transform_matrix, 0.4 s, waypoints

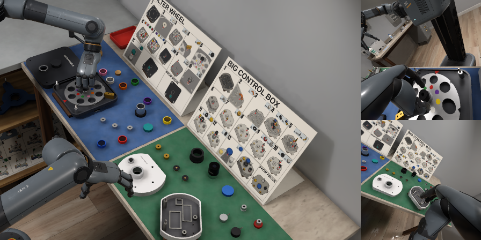R 465 -317 1073, 0 0 -100, 100 0 0, 96, tips 17 -13 122, 29 106 123, 6 107 125, -18 107 121. L 537 273 922, 0 1 -100, 47 88 1, 21, tips 17 -20 124, 26 -72 125, 6 -44 75, -13 -40 67. Base. Camera 291 -1117 2180, 30 64 -71, 93 -35 8
right matrix: 0.000 1.000 -0.001 0.465 1.000 0.000 0.000 -0.317 0.000 -0.001 -1.000 1.073; gripper: 0.096; thumb: 0.017 -0.013 0.122; index: 0.029 0.106 0.123; middle: 0.006 0.107 0.125; ring: -0.018 0.107 0.121
left matrix: -0.882 0.471 -0.001 0.537 0.471 0.882 0.012 0.273 0.006 0.011 -1.000 0.922; gripper: 0.021; thumb: 0.017 -0.020 0.124; index: 0.026 -0.072 0.125; middle: 0.006 -0.044 0.075; ring: -0.013 -0.040 0.067
base: 0.000 0.000 0.000

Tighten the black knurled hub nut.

right matrix: 0.000 1.000 0.000 0.465 1.000 0.000 0.000 -0.317 0.000 0.000 -1.000 1.073
left matrix: -0.976 -0.218 -0.006 0.538 -0.218 0.976 0.002 0.277 0.006 0.004 -1.000 0.923; gripper: 0.022; index: 0.025 -0.072 0.125
